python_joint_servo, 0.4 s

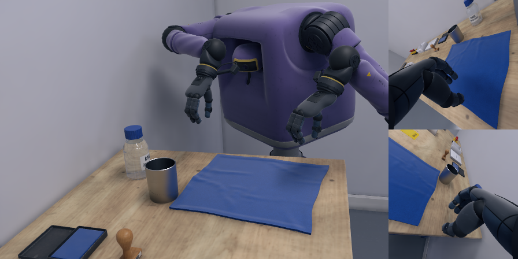R joints 94 -8 -93 88 -127 78 -101, 444 159 128, 0 0 -100, 93 36 0, 35, tips 17 14 106, 26 65 107, 7 65 107. L joints -20 39 51 142 61 -95 7, 298 444 115, 0 0 -100, -100 0 0, 35, tips 17 -15 106, 26 -65 107, 7 -65 107. Torso joints 375. Camera 938 1148 478, -40 -85 -33, -89 45 -8
right.servo_j([1.635, -0.137, -1.624, 1.536, -2.223, 1.370, -1.754])
right.gripper.move(0.035)
right.move_thumb(0.017, 0.014, 0.106)
right.move_index(0.026, 0.065, 0.107)
right.move_middle(0.007, 0.065, 0.107)
left.servo_j([-0.353, 0.674, 0.883, 2.470, 1.059, -1.650, 0.115])
left.gripper.move(0.035)
left.move_thumb(0.017, -0.015, 0.106)
left.move_index(0.026, -0.065, 0.107)
left.move_middle(0.007, -0.065, 0.107)
torso.move(0.375)

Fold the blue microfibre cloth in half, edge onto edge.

right.servo_j([1.465, -0.289, -1.649, 1.358, -2.364, 1.300, -1.834])
right.gripper.move(0.034)
right.move_thumb(0.017, 0.016, 0.106)
left.servo_j([-0.495, 0.475, 0.932, 2.478, 1.009, -1.542, -0.071])
left.gripper.move(0.033)
left.move_thumb(0.017, -0.016, 0.105)
left.move_index(0.026, -0.065, 0.106)
left.move_middle(0.007, -0.065, 0.106)
